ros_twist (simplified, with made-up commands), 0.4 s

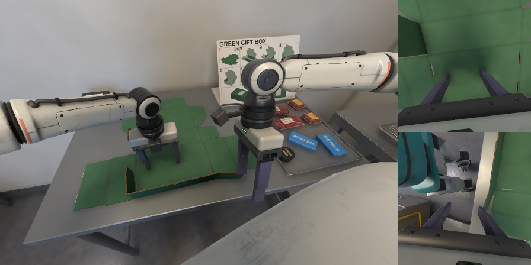R 242 -235 111, -34 10 -94, 89 -28 -35, 82. L 465 -57 15, 0 0 -100, -21 -98 0, 90. Base. Head -27 47. Camera 139 -36 493, 61 -31 -73, -46 -89 0

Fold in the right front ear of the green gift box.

right_twist: {linear: {x: 0.035, y: -0.021, z: -0.125}, angular: {x: 0.00, y: -0.22, z: 0.15}}
right_gripper: {position: 0.082}
left_twist: {linear: {x: 0.000, y: -0.001, z: -0.003}, angular: {x: 0.00, y: 0.00, z: 0.00}}
left_gripper: {position: 0.090}
cmd_vel: {linear: {x: 0.000, y: 0.000}, angular: {z: 0.000}}
head: {pan: 0.00, tilt: 0.00}
